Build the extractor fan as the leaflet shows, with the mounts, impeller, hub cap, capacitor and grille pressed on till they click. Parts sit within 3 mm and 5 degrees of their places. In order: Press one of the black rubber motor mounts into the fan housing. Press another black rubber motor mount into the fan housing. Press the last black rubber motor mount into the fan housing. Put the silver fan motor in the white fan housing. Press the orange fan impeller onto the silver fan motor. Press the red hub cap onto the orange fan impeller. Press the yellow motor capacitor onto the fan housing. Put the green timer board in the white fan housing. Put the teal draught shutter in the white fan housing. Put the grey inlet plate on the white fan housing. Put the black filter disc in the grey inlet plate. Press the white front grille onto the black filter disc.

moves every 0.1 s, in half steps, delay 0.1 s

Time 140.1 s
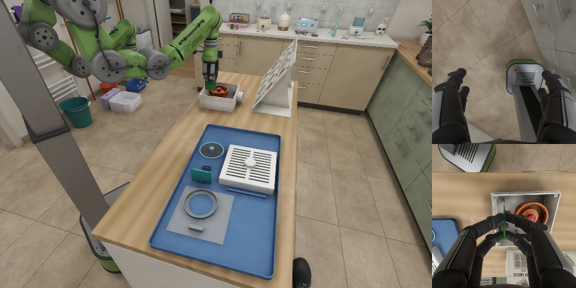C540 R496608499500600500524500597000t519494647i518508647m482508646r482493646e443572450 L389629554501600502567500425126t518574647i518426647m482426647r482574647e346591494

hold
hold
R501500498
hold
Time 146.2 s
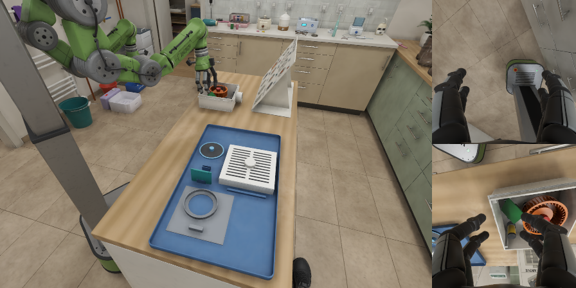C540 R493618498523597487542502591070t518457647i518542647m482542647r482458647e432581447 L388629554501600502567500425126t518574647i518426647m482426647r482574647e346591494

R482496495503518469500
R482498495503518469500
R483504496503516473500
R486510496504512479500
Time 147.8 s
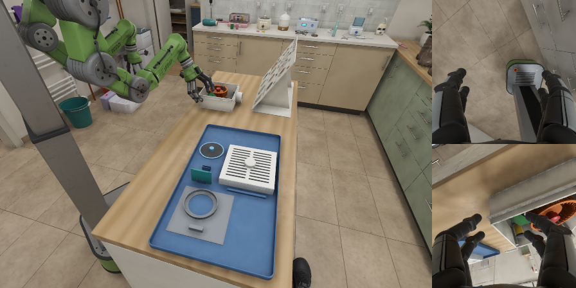C540 R488627496547587485555484582076t518454647i518545647m482545647r482455647e422593441 L389629554501600502567500425126t518574647i518426647m482426647r482574647e346592494

R502514497e499502497
R505512496
hold
hold
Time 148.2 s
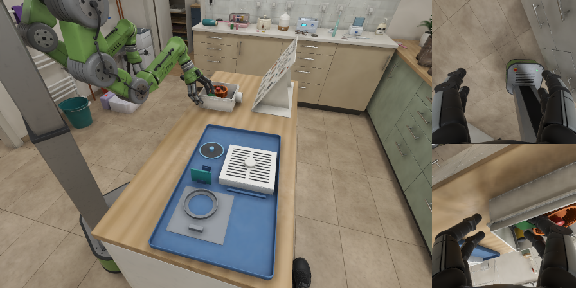C540 R488629496547587485555484582076t518454647i518545647m482545647r482455647e422593441 L388629554501600502567500425126t518574647i518426647m482426647r482574647e346592494

hold
R502500497501500498500
R504500498
R502500497496502495500
R500498496492502490500
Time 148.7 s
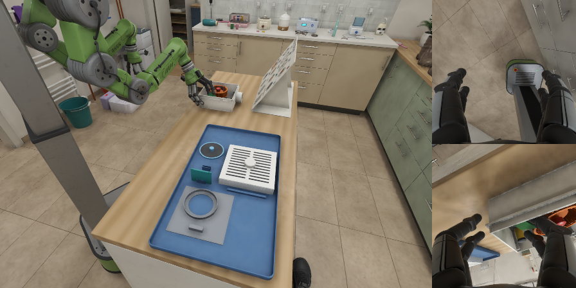C540 R489630496548587485555483582076t518454647i518545647m482545647r482455647e422593440 L388629554501600502567500425126t518574647i518426647m482426647r482574647e346592494

R498496496489502488500
R498494496487502487500
R498492496489502491500
R500494496492500497500
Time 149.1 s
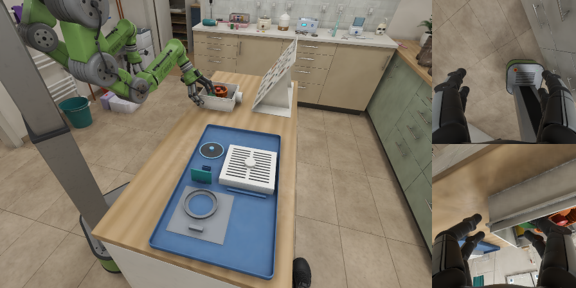C540 R489629495555581477555486582076t518454647i518546647m482545647r482455647e422593442 L388629554501600502567500425126t518574647i518426647m482426647r482574647e346592494

R502492497495498504500
R502494497497498505500
R502494497495498504500
R502494497495498504500
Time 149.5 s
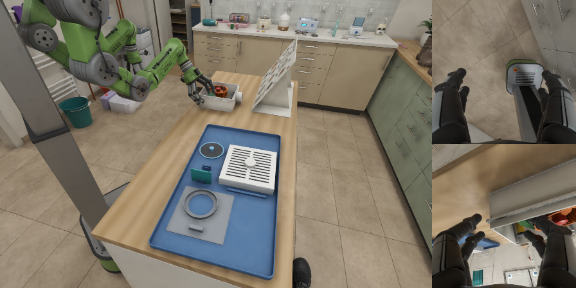C540 R489628495553581475554490583076t518454647i518546647m482545647r482455647e423592444 L388629554501600502567500425126t518574647i518426647m482426647r482574647e346592494

hold
hold
hold
hold
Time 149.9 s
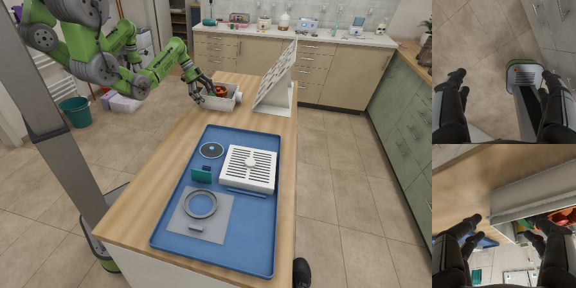C540 R490627495552581474554492584076t518454647i518546647m482545647r482455647e423591444 L388629554501600502567500425126t518574647i518426647m482426647r482574647e346592494

Ri500500499
R500500496
hold
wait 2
R503494499497500505500
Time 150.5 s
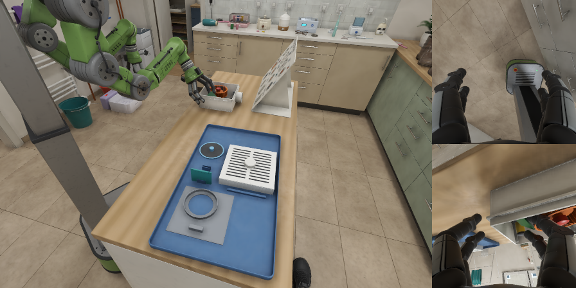C540 R490627495552581474554492584077t518454647i518547646m482545647r482455647e423591444 L388629554501600502567500425126t518574647i518426647m482426647r482574647e346592494

R506490499496498510500i500499501
R506486499495496511500
R505488496492496512500
R507488497493498515500
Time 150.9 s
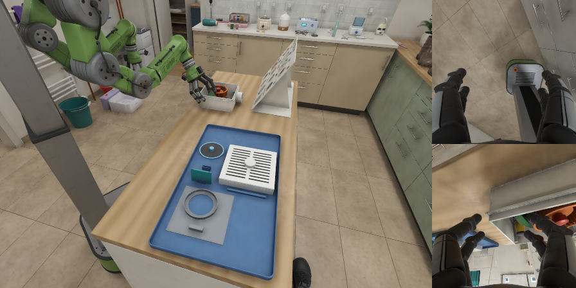C540 R491625495548583473552498585077t518454647i518546647m482545647r482455647e425589447 L389629554501600502567500425126t518574647i518426647m482426647r482574647e346592494

R506490499494498517500
R506490499493498519500
R507490497493498519500
R507490497493500519500
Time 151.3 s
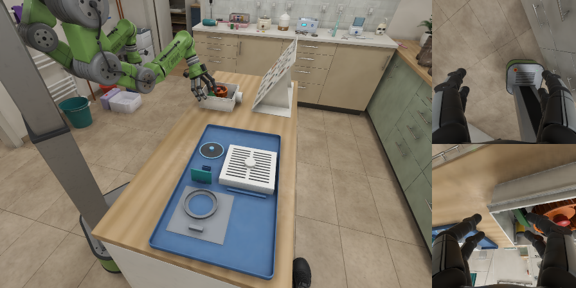C540 R492624495538587469550509586076t518454647i518546647m482545647r482455647e430584451 L388629554501600502567500425126t518574647i518426647m482426647r482574647e346592494

R505490496493500519500
R505490496493498519500
R507490497494498517500
R504494498497498512500
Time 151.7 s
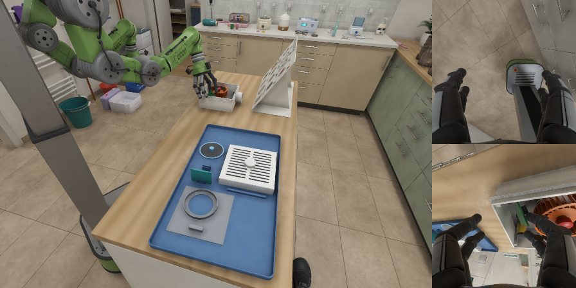C540 R493622494526590464548520586076t518454647i518546647m482545647r482455647e434579455 L389629554501600502567500425126t518574647i518426647m482426647r482574647e346592494

R501496498
hold
hold
R504498498499498509500
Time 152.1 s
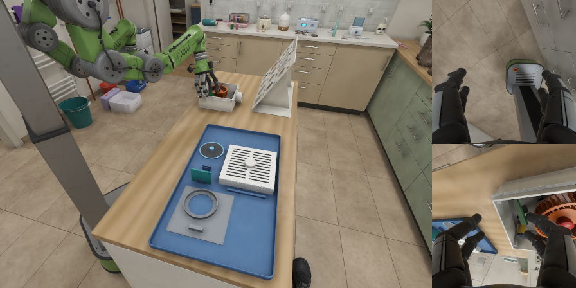C540 R494622494523590464546523586076t518454647i518546647m482545647r482455647e435578455 L389629554501600502567500425126t518574647i518426647m482426647r482574647e346592494

R509498496500494519500
R513496494501492524500
R512496493501490524500
R512494496501490524500
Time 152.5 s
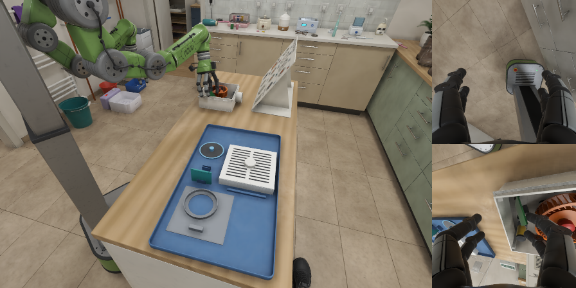C540 R495622494513593464539529587076t518454647i518546647m482545647r482455647e440574457 L389629554501600502567500425126t518574647i518426647m482426647r482574647e346592494

R512496496499490523500
R509496496499492523500
R509498496500492522500
R505498496500494514500
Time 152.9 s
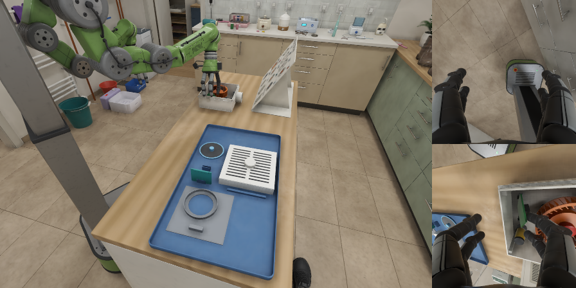C540 R498622494499593464528535590076t518454647i518546647m482545647r482455647e446568459 L389629554501600502567500425126t518574647i518426647m482426647r482574647e346592494

R500498496501498506500
hold
R498498499
hold
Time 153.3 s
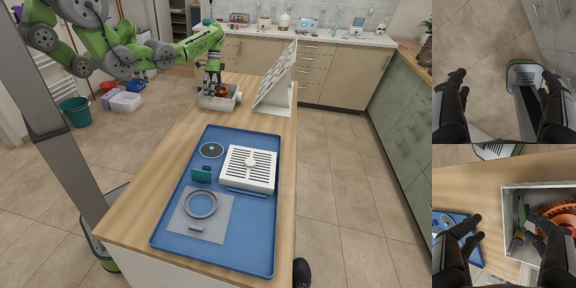C540 R498622493496593465525535590076t518454647i518546647m482545647r482455647e447567459 L389629554501600502567500425126t518574647i518426647m482426647r482574647e346592494

hold
R500500500t500503500i500498500m500498500r500502500
R501502503499500502500t500505500i500495500m500495500r500504500
R500502504
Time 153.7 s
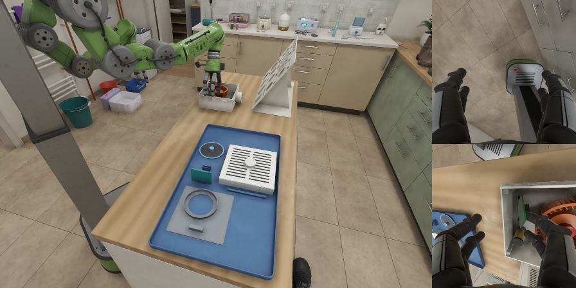C540 R498622494496593465525535590076t518454647i518546647m482545647r482455647e447567459 L389629554501600502567500425126t518574647i518426647m482426647r482574647e346592494

R501500506502500501500t500505500i500495500m500495500r500504500e506490506
R501500503502500501500t500505500i500495500m500495500r500505500e507490504
R501500503e507492504
Rt500504499i500494499m500494499r500506499e505496503
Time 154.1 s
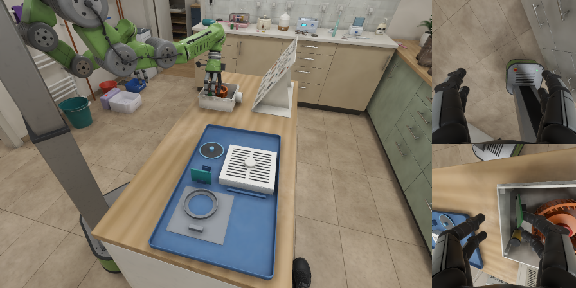C540 R499622495494593465525536590062t518462647i518539647m482539647r482461647e449565461 L389629554501600502567500425126t518574647i518426647m482426647r482574647e346591494

R500498500t500501500i500498500m500499500r500502500
hold
Rr500499500
hold
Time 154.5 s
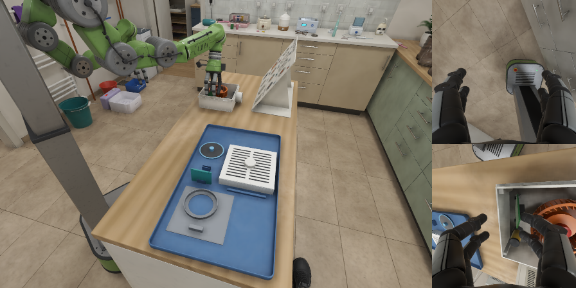C540 R499623495494593465525536590057t518463647i518537647m482536647r482463647e449565461 L389629554501600502567500425126t518574647i518426647m482426647r482574647e346591494

Rt500503500i500497500m500497500r500503500
R500500500502500501500t500505500i500495500m500495500r500505500
R501500503501500503500t500505500i500495500m500495500r500505500
R502500504t500505500i500495500m500495500r500505500
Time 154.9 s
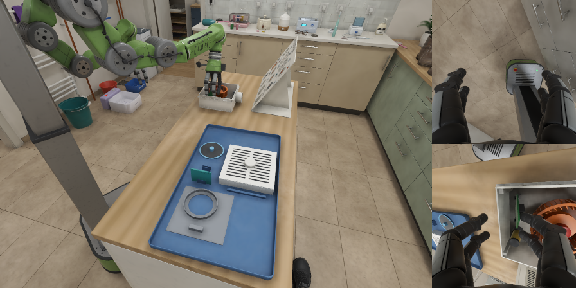C540 R499623495494593465524535590053t518466647i518535647m482535647r482465647e449565461 L389629554501600502567500425126t518574647i518426647m482426647r482574647e346591494

R504500505501498503500t500505500i500495500m500495500r500505500
R504502505t500501500i500498500m500498500r500502500
Rt500506498i500492498m500492498r500508498
R499500502t500502500i500498500m500498500r500502500
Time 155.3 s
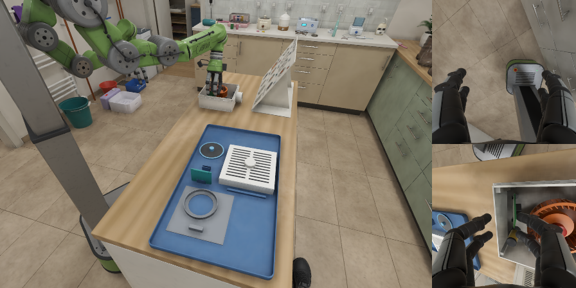C540 R500623497493593465523536590042t518471647i518529647m482529647r482471647e451564463 L389629554501600502567500425126t518574647i518426647m482426647r482574647e346591494

Rt500504499i500494499m500494499r500506499
Rt500499501i500501501m500501501r500499501
hold
hold
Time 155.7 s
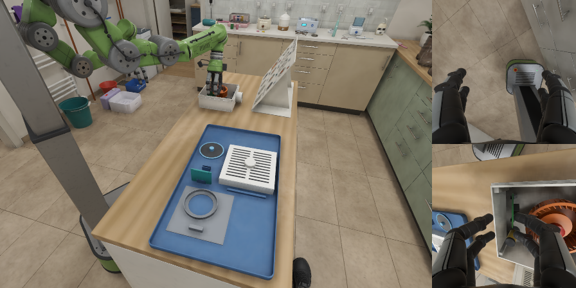C540 R500623497493593465523536591034t518475646i518525646m482525646r482475646e451564463 L389629554501600502567500425126t518574647i518426647m482426647r482574647e346591494

R500500500502500501500t500503500i500497500m500497500r500503500
R501502503503500502500t500505500i500495500m500494500r500505500
R502502504504500500500t500505500i500495500r500505500
R502502504506500499500t500505500i500495500m500495500r500505500
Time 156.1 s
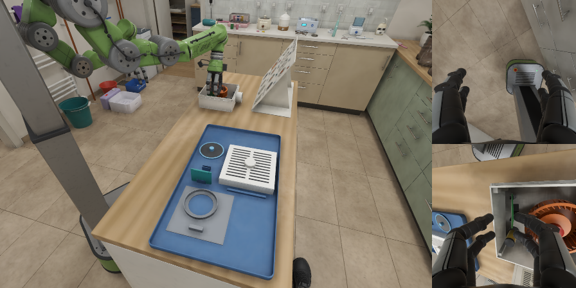C540 R500624498492594466523535591030t518477647i518523647m482522647r482477647e451565463 L389629554501600502567500425126t518574647i518426647m482426647r482574647e346591494

R501502503504500500500t500505500i500495500m500495500r500505500
R499502502504500500500t500503499i500495499m500495499r500505499
Rt500507497i500489496m500489496r500511496e503488502
R500498500t500502499i500497499m500497499r500503499
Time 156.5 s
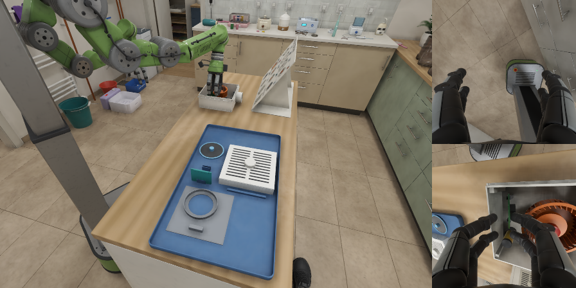C540 R500625499492595469523532592019t518482646i518517646m482516646r482483646e451565463 L389629554501600502567500425126t518574647i518426647m482426647r482574647e346591494

Rt500505499i500493498m500493498r500506498
Rt500498502i500504502m500505502r500496502
Rr500496502
hold
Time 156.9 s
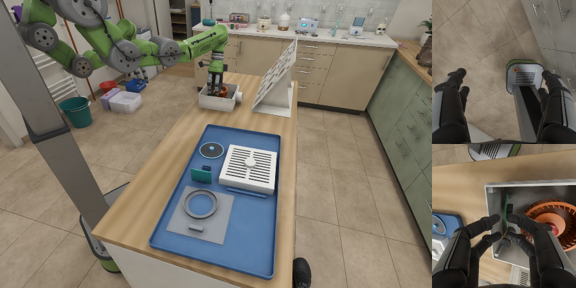C540 R501624499492595469523532592012t518485646i518513645m482513645r482487645e451565463 L389629554501600502567500425126t518574647i518426647m482426647r482574647e346591494

hold
hold
hold
R498500499504500500500t500504500i500496500m500496500r500504500
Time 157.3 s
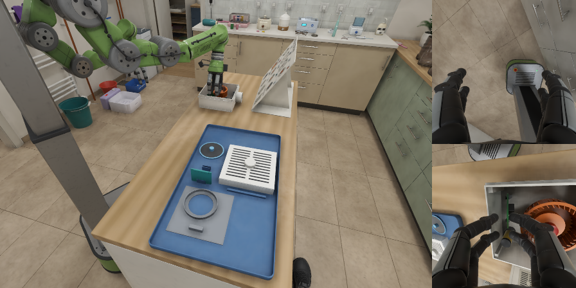C540 R501624499492595469523532592017t518484647i518516646m482517646r482484646e451565463 L389629554501600502567500425126t518574647i518426647m482426647r482574647e346591494

R498500499510500499500t500505500r500505500
R500500500514500500500t500505500i500495500m500495500r500505500
R500500500515500498500t500505500i500495500m500495500r500505500
Rt500505500i500495500m500495500r500505500
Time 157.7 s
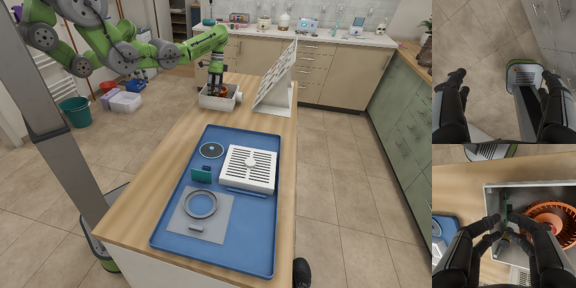C540 R501625500492597475523526594009t518488647i518513646m482513646r482488647e451567460 L389629554501600502567500425126t518574647i518426647m482426647r482574647e346591494

Rt500505500i500495500m500495500r500505500
Rt500505500i500495500m500495500r500505500
Rt500501500i500499500m500498500r500502500
R498500499t500505497i500491496m500493497r500507497
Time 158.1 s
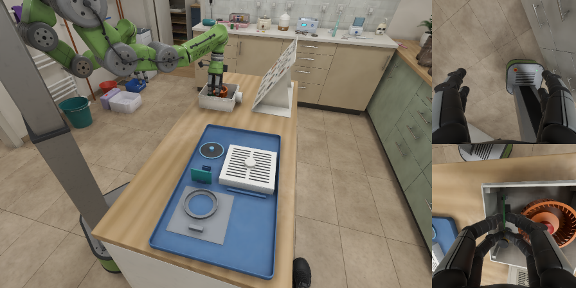C540 R501625500493598479523522595000t518493647i518509648m482507647r482493647e450569459 L389629554501600502567500425126t518574647i518426647m482426647r482574647e346591494

Rt500510494i500484491m500486492r500514492
Rt500514493i500479489m500482490r500519490
Ri500481490r500518490
R499496497503500499500m500483491
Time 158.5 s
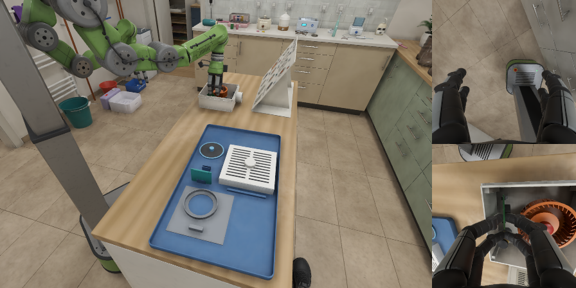C540 R501625500493597479523522595000t518494646i518508646m482506645r482495646e450569459 L389629554501600502567500425126t518574647i518426647m482426647r482574647e346591494

R498492496506502499500i500481490
R496486495509502496500
R495482492514500493500
R494482487518498487500
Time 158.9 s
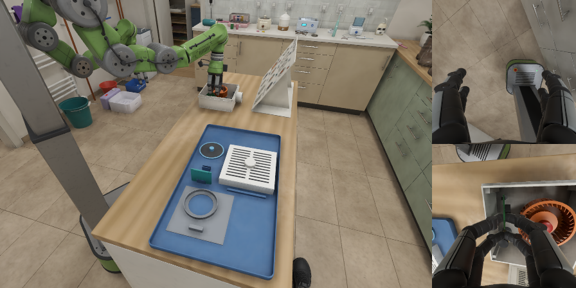C540 R501624500494598482524519595000t518494646i518508646m482506645r482495646e449570457 L389629554501600502567500425126t518574647i518426647m482426647r482574647e346591494

R490484486516498479500
R486486489513498473500
R483488494506498468500
R483490496500498467500
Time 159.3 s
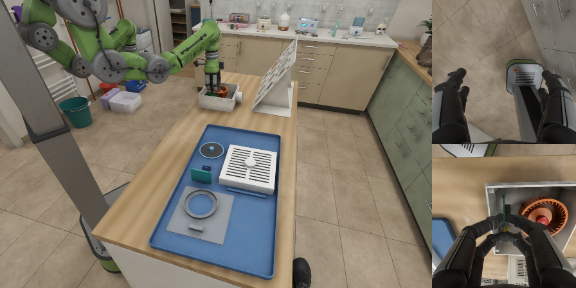C540 R499620498511599494524503597000t518494646i518508646m482506645r482495646e438579448 L389629553501600502567500425126t518574647i518426647m482426647r482574647e346591494

R484490499495500466500
R485492502493500467500
R485494502493500467500
R485496502493500467500
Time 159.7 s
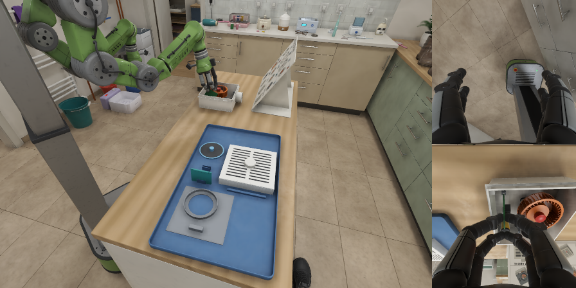C540 R497618498534594491524500597000t518494646i518508646m482506645r482495646e429584445 L389629554501600502567500425126t518574647i518426647m482426647r482574647e346591494

R485496502491500466500
R485500502490500467500
R485504502492500471500
R487506501495500475500
